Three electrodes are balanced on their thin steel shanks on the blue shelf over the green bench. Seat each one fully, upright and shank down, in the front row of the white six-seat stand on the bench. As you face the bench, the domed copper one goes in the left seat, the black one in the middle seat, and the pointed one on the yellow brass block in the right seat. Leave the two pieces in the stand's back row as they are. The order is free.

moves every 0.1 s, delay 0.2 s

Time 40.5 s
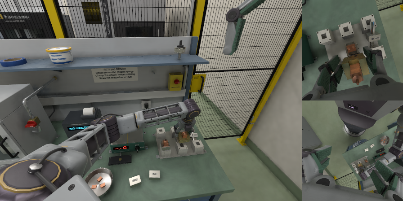C531 R543511297500600500421500561112e603495227 L547648397499596528599497512069e451597350

L500494492
L500494493
L500494494
hold
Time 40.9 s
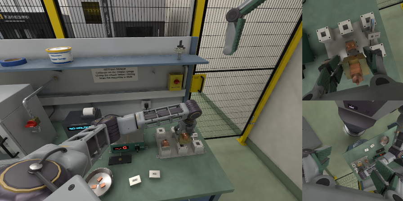C531 R543511297500600500421500561112e603495227 L547648395498596528599498512069e451597350

hold
hold
L500493497
L500494495
L500496493
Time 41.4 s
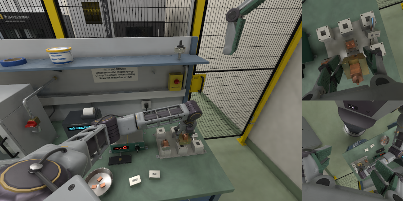C531 R543511297500600500421500561112e603495227 L548648394498596528599498512069e451598350

L500498494499501500500
L500499497
L500499499498500500500
L500499500
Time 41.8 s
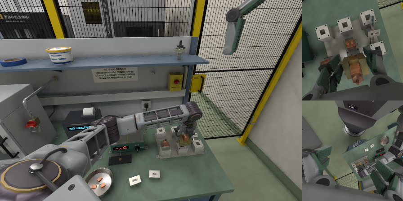C531 R543511297500600500421500561112e603495227 L548649393498596528599498512069e451598349

L500498500498500499500
L499496499498500499500
L499495500497500500500
L499495500496500500500
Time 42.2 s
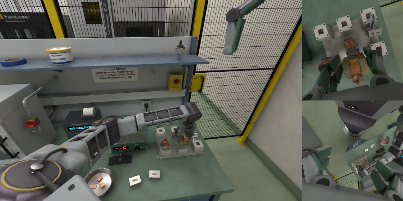C531 R543511297500600500421500561112e603495227 L548652393499597526599498511069e451599349

L500494500496500499500
L500494500497500499500
L499494501497500499500
L499494501497500500500
